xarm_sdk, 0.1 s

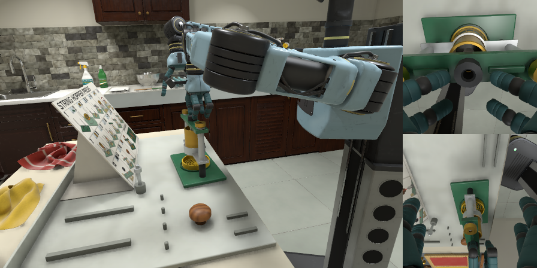R 528 -71 241, -10 24 -97, -92 -38 0, 112, tips 18 -66 131, 19 66 131, -19 66 131, -19 -66 131. L 437 79 180, 0 0 -100, 42 -91 0, 38, tips 19 27 112, 19 -27 112, -19 -27 111, -19 27 111. Base. Camera 295 754 377, 19 -92 -34, -98 -18 -4
right.set_servo_cartesian([527.6, -70.8, 240.7, -179.9, 15.0, -67.4])
right.set_gripper_position(850)
right.move_thumb(18.1, -66.3, 131.1)
right.move_index(18.6, 65.9, 131.0)
right.move_middle(-18.6, 66.0, 130.9)
right.move_ring(-18.6, -66.0, 130.8)
left.set_servo_cartesian([437.3, 78.6, 180.4, -179.8, -0.2, 24.8])
left.set_gripper_position(290)
left.move_thumb(18.6, 27.2, 111.5)
left.move_index(18.6, -27.1, 111.7)
left.move_middle(-18.6, -26.9, 111.2)
left.move_ring(-18.6, 26.7, 111.3)
base.move(0.0, 0.0, 0.0)

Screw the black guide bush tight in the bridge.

right.set_servo_cartesian([527.7, -70.8, 240.6, -179.9, 15.0, -67.4])
right.move_thumb(18.1, -66.2, 131.1)
right.move_index(18.6, 65.8, 131.0)
right.move_middle(-18.6, 65.6, 131.0)
right.move_ring(-18.6, -65.6, 130.9)
left.set_servo_cartesian([441.8, 72.3, 181.0, -179.8, -0.2, 49.8])
left.set_gripper_position(292)
left.move_thumb(18.6, 27.8, 112.0)
left.move_index(18.6, -27.2, 111.5)
left.move_middle(-18.6, -27.1, 111.3)
left.move_ring(-18.6, 26.1, 111.5)
